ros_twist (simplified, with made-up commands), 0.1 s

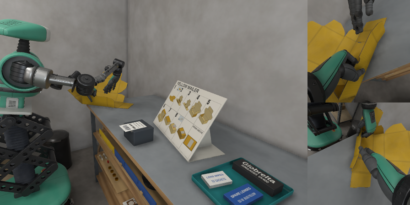R 588 -116 900, 12 -31 -94, -31 89 -33, 30, tips 55 104 74, 27 144 97, 4 154 102, -17 145 98, -39 121 88. L 466 50 820, 0 0 -100, -100 -7 0, 0, tips 23 -38 123, 20 -50 125, 4 -42 121, -12 -43 120, -27 -49 109. Base. Camera 114 -1310 1224, 54 79 -29, 83 -56 4

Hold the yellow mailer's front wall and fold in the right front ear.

right_twist: {linear: {x: 0.003, y: 0.072, z: -0.095}, angular: {x: -0.12, y: -0.07, z: 0.08}}
right_gripper: {position: 0.030}
right_thumb: {thumb_x: 0.000, thumb_y: 0.000, thumb_z: 0.000}
right_index: {index_x: 0.000, index_y: 0.000, index_z: 0.000}
right_middle: {middle_x: 0.000, middle_y: 0.000, middle_z: 0.000}
right_ring: {ring_x: -0.005, ring_y: 0.003, ring_z: -0.009}
right_little: {little_x: 0.000, little_y: 0.000, little_z: 0.000}
left_twist: {linear: {x: 0.000, y: 0.000, z: 0.000}, angular: {x: 0.00, y: 0.00, z: 0.00}}
left_gripper: {position: 0.000}
left_thumb: {thumb_x: -0.009, thumb_y: 0.010, thumb_z: 0.010}
left_index: {index_x: 0.000, index_y: 0.000, index_z: 0.000}
left_middle: {middle_x: 0.000, middle_y: 0.000, middle_z: 0.000}
left_ring: {ring_x: 0.000, ring_y: 0.000, ring_z: 0.000}
left_little: {little_x: 0.000, little_y: 0.000, little_z: 0.000}
cmd_vel: {linear: {x: 0.000, y: 0.000}, angular: {z: 0.00}}
